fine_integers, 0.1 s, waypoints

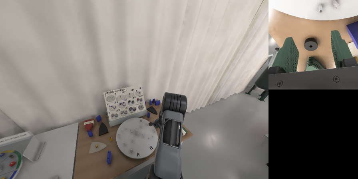R 384 -275 898, 0 1 -100, 100 -7 0, 56. Base. Camera 22 132 1643, 78 -33 -54, -39 -92 0
38442,-27501,89761,-22967,-21395,-134,5612,0,0,0

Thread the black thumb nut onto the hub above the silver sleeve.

36134,-33666,86576,-20416,-23876,56,5612,24,0,-7
